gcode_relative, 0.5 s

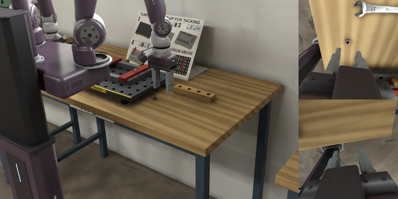R 240 -346 1033, -1 1 -100, 0 -100 -1, 48. L 322 398 957, 0 0 -100, 99 -17 0, 39. Base. Camera -758 -1143 1603, 68 59 -44, 64 -77 -5

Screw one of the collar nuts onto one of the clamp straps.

T1 G91 G1 X0.6 Y0.2 Z-0.1
T2 G91 G1 X-0.8 Y1.4 Z-42.2 A-0.1 B-0.1 C6.9 S38.6
